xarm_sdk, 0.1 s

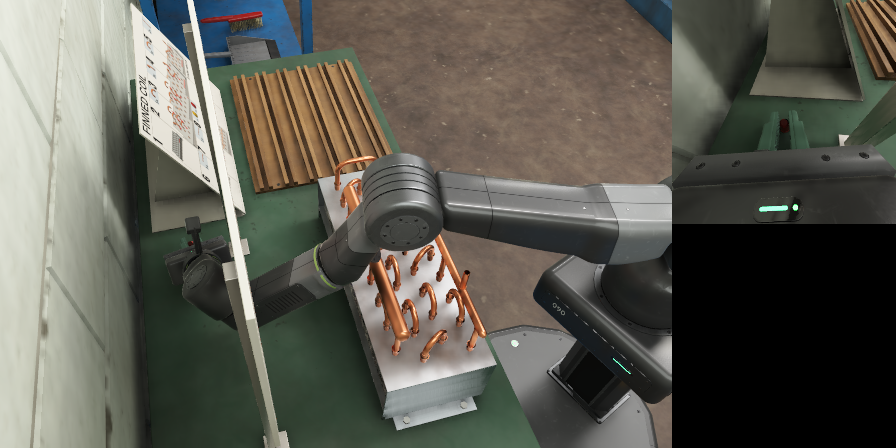R 609 -606 21, -16 -86 -49, -98 18 -1, 12. Base. Camera 781 104 926, -37 -50 -78, -81 59 1
arm.set_servo_cartesian([609.5, -606.1, 20.5, -179.4, -60.5, -101.1])
arm.set_gripper_position(93)
base.move(0.0, 0.0, 0.0)

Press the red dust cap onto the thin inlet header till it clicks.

arm.set_servo_cartesian([623.6, -586.8, 21.7, -179.8, -59.9, -96.7])
arm.set_gripper_position(2)
base.move(0.1, 0.1, 0.0)
